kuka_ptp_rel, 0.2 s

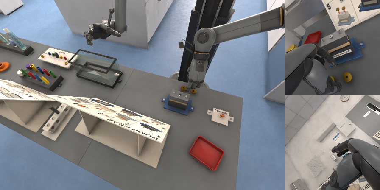R joints 2 48 -52 73 35 71 83, 473 -255 1077, 30 94 17, 84 -34 42, 96, tips 17 -13 122, 29 106 123, 6 107 125, -18 107 121. L joints 5 33 -77 92 -23 -69 119, 343 101 840, -1 -9 -100, -88 -48 5, 25, tips 16 -17 124, 26 -75 125, 6 -44 74, -13 -40 67. Torso joints 911. Base. Camera 783 196 1420, -39 -37 -85, -58 81 -8

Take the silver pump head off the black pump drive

R: PTP_REL {A1 0.06, A2 0.00, A3 -0.01, A4 -0.11, A5 0.03, A6 0.04, A7 0.11}
L: PTP_REL {A1 -2.39, A2 8.09, A3 3.01, A4 8.04, A5 2.96, A6 4.99, A7 3.57}
